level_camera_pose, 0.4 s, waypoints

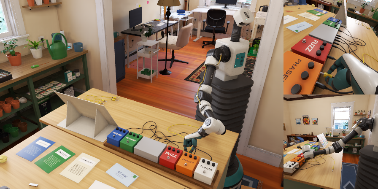R 281 1001 1115, -13 93 -33, -84 7 54, 1, tips 15 35 124, 17 57 125, 7 45 62, -10 43 56, -22 42 51. Base. Camera 1051, 0 48 88, 100 0 0
R570750529487593467416507554001t500500500i500500500m500500500r500500500l500500500 B500500500

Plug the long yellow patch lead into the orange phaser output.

R569750527487593466416507554000t503515495i502485494m500500501r500498501l501500500
